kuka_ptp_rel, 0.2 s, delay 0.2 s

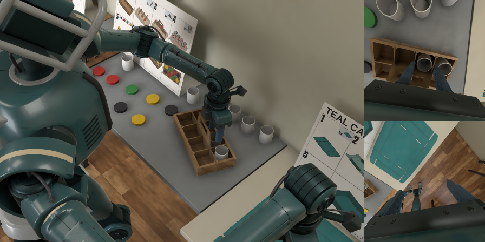R joints 95 54 -75 84 -89 109 -150, 500 -344 343, 0 0 -100, 0 -100 0, 110. L joints 49 40 -60 98 60 -94 63, 454 203 78, 0 0 -100, 24 -97 0, 47. Torso joints 437. Base. Camera 269 -727 1124, 6 68 -73, 100 -8 1

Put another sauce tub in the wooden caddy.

R: PTP_REL {A1 0.02, A2 -0.01, A3 0.01, A4 0.04, A5 0.01, A6 0.02, A7 0.05}
L: PTP_REL {A1 1.49, A2 2.44, A3 2.22, A4 3.08, A5 2.88, A6 -3.05, A7 0.24}
